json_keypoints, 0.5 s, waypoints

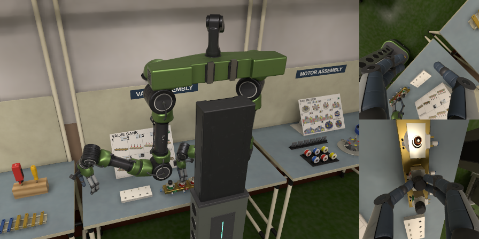R 328 43 894, -16 0 -99, -98 -6 16, 19, tips 0 -19 145, 12 17 146, -12 18 146. L 123 582 1137, 0 0 -100, 82 57 0, 60, tips 0 39 145, 12 -38 146, -12 -38 147. Base. Camera -1059 483 2111, 84 -26 -48, -30 -95 0
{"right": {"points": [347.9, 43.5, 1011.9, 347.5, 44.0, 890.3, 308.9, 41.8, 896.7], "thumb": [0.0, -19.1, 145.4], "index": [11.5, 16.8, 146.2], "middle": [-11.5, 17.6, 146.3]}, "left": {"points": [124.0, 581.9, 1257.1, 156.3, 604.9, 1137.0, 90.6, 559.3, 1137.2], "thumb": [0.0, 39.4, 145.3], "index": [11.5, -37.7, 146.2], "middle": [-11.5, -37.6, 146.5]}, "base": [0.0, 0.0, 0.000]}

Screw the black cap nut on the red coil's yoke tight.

{"right": {"points": [334.3, 24.9, 1012.4, 331.0, 31.0, 892.0, 321.6, 53.1, 895.8], "thumb": [0.0, -4.6, 139.8], "index": [11.5, 8.8, 142.8], "middle": [-11.5, 8.5, 143.0]}, "left": {"points": [123.0, 581.6, 1257.2, 155.6, 604.7, 1137.2, 89.7, 558.9, 1137.3], "index": [11.5, -37.1, 146.2], "middle": [-11.5, -37.9, 146.6]}, "base": [0.0, -0.2, 0.000]}
